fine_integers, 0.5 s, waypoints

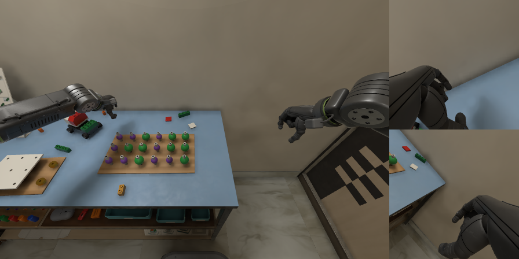R 432 -270 205, 0 -1 -100, 99 17 -1, 26, tips 13 13 105, 13 66 105, 5 37 62, -8 33 56, -18 33 50. L 649 345 108, 18 -10 -98, -96 -24 -15, 28, tips 13 -11 90, 13 -67 91, 5 -37 63, -8 -34 56, -18 -33 50. Base. Head 0 46. Camera 134 0 526, 70 0 -72, 0 -100 0
43221,-27020,20468,20215,24041,-115,2582,1270,1279,10455,1263,6578,10505,542,3663,6206,-835,3348,5576,-1813,3287,5013,64886,34474,10780,-24308,19100,-3240,2831,1313,-1096,9047,1302,-6721,9115,543,-3652,6257,-788,-3366,5556,-1800,-3285,4983,0,0,0,-9,7990

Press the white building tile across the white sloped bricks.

43213,-27024,20463,20219,24046,-108,2573,1270,1286,10456,1289,6495,10526,490,3660,6190,-840,3342,5520,-1794,3294,4961,64917,28874,9623,-21648,23710,-3235,2821,1304,-1084,9035,1288,-6775,9180,544,-3655,6269,-790,-3369,5572,-1802,-3293,4983,-5,2,0,-16,7993
